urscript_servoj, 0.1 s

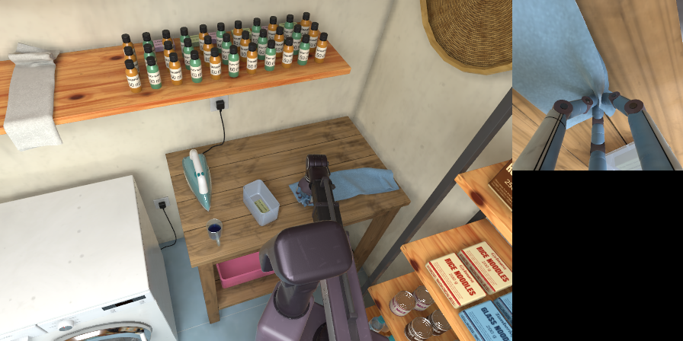R joints -28 93 83 0 -88 -137, 601 297 28, 3 2 -100, -96 26 -2, 3, tips 0 -8 147, 10 6 147, -7 5 147. Torso joints 634. Camera -288 156 1250, 59 25 -77, 44 -90 4
servoj([-0.4909, 0.093, 0.083, 0.0068, -1.5311, -2.3865])
rq_move(250)
set_thumb([0.000, -0.008, 0.147])
set_index([0.010, 0.006, 0.147])
set_middle([-0.007, 0.005, 0.147])
set_torso([0.634])

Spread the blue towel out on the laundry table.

rq_move(168)
set_thumb([0.000, 0.026, 0.120])
set_index([-0.029, -0.017, 0.107])
set_middle([0.032, -0.018, 0.105])
set_torso([0.651])
